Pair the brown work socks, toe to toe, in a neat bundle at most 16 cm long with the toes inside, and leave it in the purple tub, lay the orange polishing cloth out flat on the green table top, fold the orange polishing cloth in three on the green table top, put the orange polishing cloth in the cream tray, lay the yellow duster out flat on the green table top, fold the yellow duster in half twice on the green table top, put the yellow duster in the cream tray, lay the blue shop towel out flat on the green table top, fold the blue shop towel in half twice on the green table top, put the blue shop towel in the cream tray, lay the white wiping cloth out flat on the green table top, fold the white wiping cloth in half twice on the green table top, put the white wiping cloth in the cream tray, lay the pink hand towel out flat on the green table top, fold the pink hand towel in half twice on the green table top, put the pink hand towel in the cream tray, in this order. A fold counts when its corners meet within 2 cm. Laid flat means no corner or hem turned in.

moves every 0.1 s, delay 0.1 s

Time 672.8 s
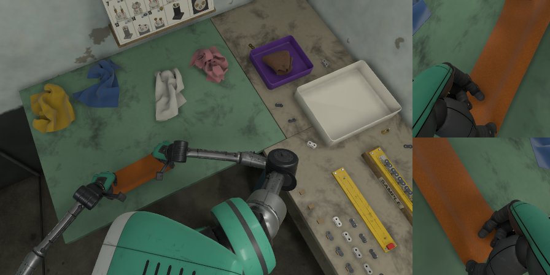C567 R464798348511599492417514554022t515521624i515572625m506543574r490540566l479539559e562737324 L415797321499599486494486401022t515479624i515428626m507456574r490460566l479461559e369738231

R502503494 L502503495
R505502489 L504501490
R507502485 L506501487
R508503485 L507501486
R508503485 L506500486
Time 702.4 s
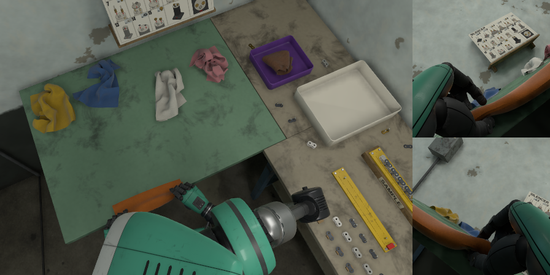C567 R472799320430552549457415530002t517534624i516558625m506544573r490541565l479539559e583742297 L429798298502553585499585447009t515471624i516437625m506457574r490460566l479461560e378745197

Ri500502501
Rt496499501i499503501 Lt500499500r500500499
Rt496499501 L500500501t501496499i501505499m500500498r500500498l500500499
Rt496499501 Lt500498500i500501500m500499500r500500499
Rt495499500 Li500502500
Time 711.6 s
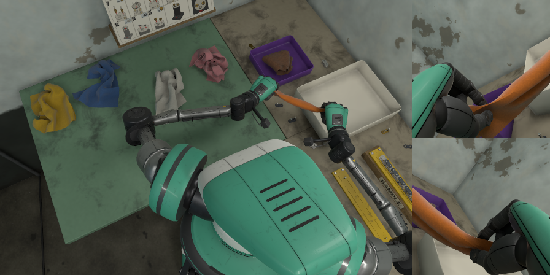C567 R611761388504581559506441580000t515538625i517555625m507544567r490542559l478541554e647733264 L567760408542581541443559443000t516462624i517446625m507455563r490457556l478459551e448735360

hold
hold
hold
hold
L500499500
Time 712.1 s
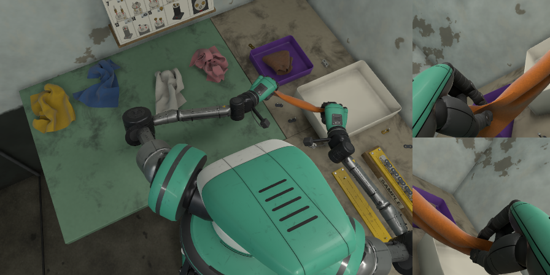C567 R611760388505581559506441580000t515538625i517555625m507544567r490542559l478541554e646733264 L567760408542581542443559443000t516462624i517446625m507455563r490457556l478459551e448735360

R499498500e502503501 Le500503502
Re504505501 L500498500e499506504
Re505508502 Le499509505
R501498500e505508502 Le499509506
Re506510502 Le499510507
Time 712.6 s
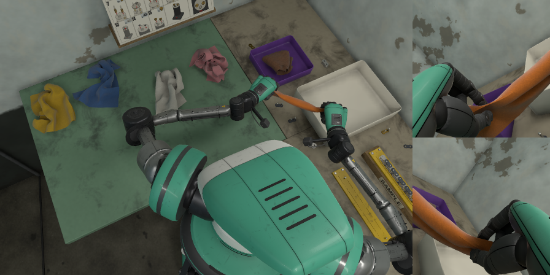C567 R610760388504581559506441580000t515538625i517555625m507544567r490542559l478541554e648736265 L567760408542581542443559443000t516462624i517446625m507455563r490457556l478459551e448738362

Re506511503 Le499512507
Re506513504 Le499513508
Re507513504 Le500514508
Re507514505 L500498500e500515509
Re507514505 Le501515509
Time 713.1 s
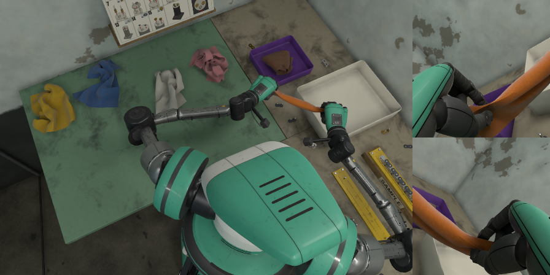C567 R610760388505581559506441580000t515538625i517555625m507544567r490542559l478541554e651742267 L567760408542581542443559443000t516462624i517446625m507455563r490457556l478459551e448745366

Re506515506 Le501515509
Re506515506 Le501515509
Re506515506 Le502515510
Re506515507 Le502516510
Re506516507 Le503516510
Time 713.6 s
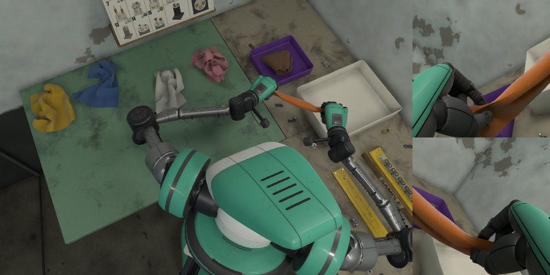C567 R610760388505581559506441580000t515538625i517555625m507544567r490542559l478541554e654750270 L566760408542581542443559443000t516462624i517446625m507455563r490457556l478459551e448753371

Re506516508 L500500500e503516510
R500500500e506515508 Le504516511
Re505513507 L500501500e503514509
R500501500e504510505 Le503510507
hold
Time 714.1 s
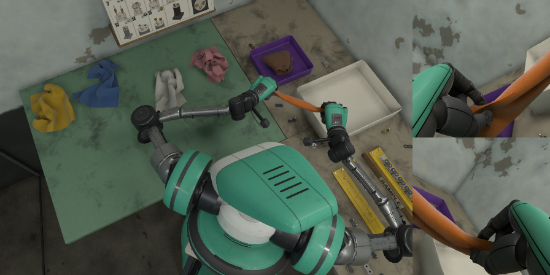C567 R610760388505581559506441580000t515538625i517555625m507544567r490542559l478541554e657757273 L567760409542581541443559443000t516462624i517446625m507455563r490457556l478459551e450760375

Re501505502 Le501505503
hold
hold
hold
hold
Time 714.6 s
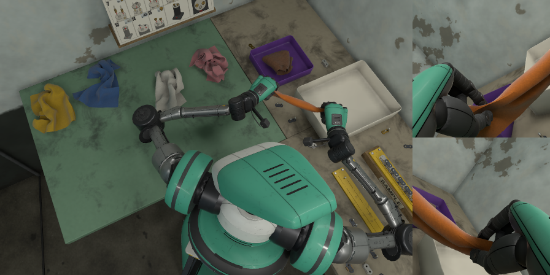C567 R610760388505580559506441580000t515538625i517555625m507544567r490542559l478541554e657758274 L567760408542581542443559443000t516462624i517446625m507455563r490457556l478459551e450761376

hold
hold
hold
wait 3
R514499511 L510499504499497501500
R528498522501499500500 L521498508499495501500
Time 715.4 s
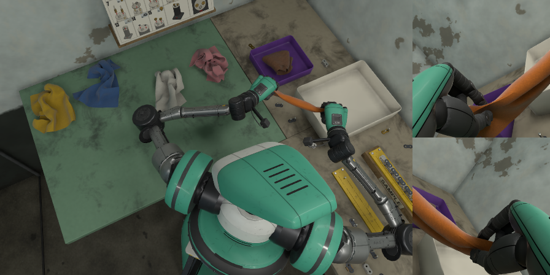C567 R612760389505581559506441580000t515538625i517555625m507544567r490542559l478541554e657758274 L567760409541581542444559442000t516462624i517446625m507455563r490457556l478459551e452761377

R536498529t501507498 L529498510498493501500
R535499528501499500500t501508498i501493498 L529499510498493501500
R531498527501499500500t501509497i501492497m500500499r500500499l500500499 L527497509499493501500
R529498527501498500500t501511497i501491497m500500498r500501498l500501498 L525497509499493502500
R528499527t501512496i501489496m500500497 L525498509499493502500
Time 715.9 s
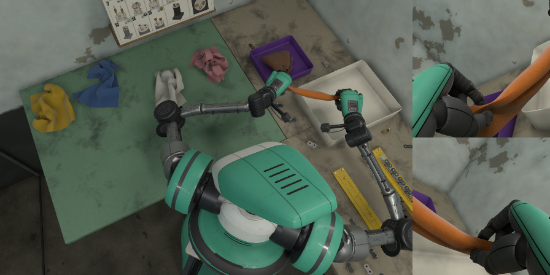C567 R628759403503580560504440580000t515538625i516555625m507544566r490542558l478541553e657758279 L581759414534583544450555434000t516462624i517446625m507455563r490457556l478459551e473764383

R528499528502499500500t502513496r500501498 L525499508499493501500
R527499528i502488496m500501498 L524499508499493501500
R525499527502499499500l500500499e498496518 L523500507499493501500
R522499526r500500499 L523499508498494501500e530493502
R521500527501499500500 L523500508498494501500
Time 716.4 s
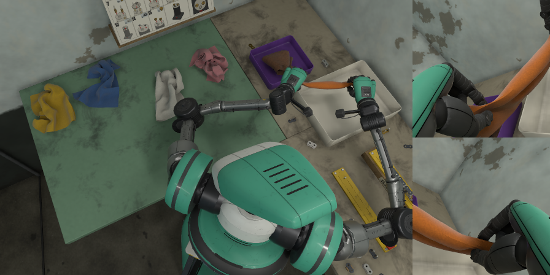C567 R641759417502579561502439579000t514538625i516555626m507545563r490543556l478542551e655757288 L593759419527585545456552427000t516462624i517446625m507455563r490457556l478459551e490763385

R520500528501499500500 L523499509498494501500
R520501529501498500500 L523501508498495501500
R519500530 L522501508498495501500
R518500530501499500500 L521501508499495501500
R516502528501499499500 L520501508499494501500
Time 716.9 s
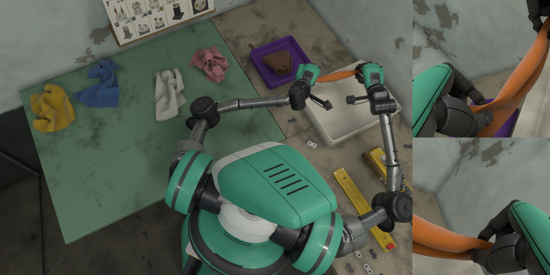C567 R650759432500578562501438578000t514538625i516555626m507545563r490543556l478542551e651754301 L604759423521587544463548421000t516462624i517446625m507455563r490457556l478459551e504759384

R515502525501499499500 L519502507498494501500
R513502522501499500500 L517502506498495500500
R512503520501499500500 L515502505498495500500
R509505517 L512504505498495501500
R508507515 L510506504498496501500
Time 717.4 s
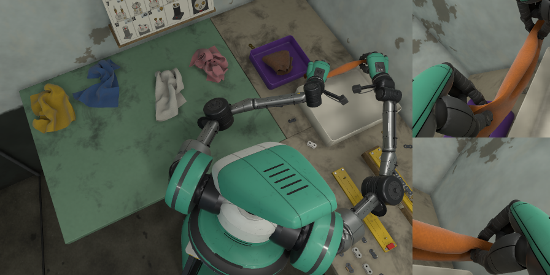C567 R657761443499578563499437578000t514538625i516555626m507545563r490543556l478542551e644753313 L612761426515589542470545416000t516462624i517446625m507455563r490457556l478459551e516756381

R507509513501499500500 L509509503498497501500
R506512511t502512496i502490496 L508511503498497500500
R504515508t502513496i502489496 L507514502498497500500
R503516506t502512496i502490496 L504516502498497501500
R502517503499500499500t502508498i501493498 L502517501498497501500e504502498
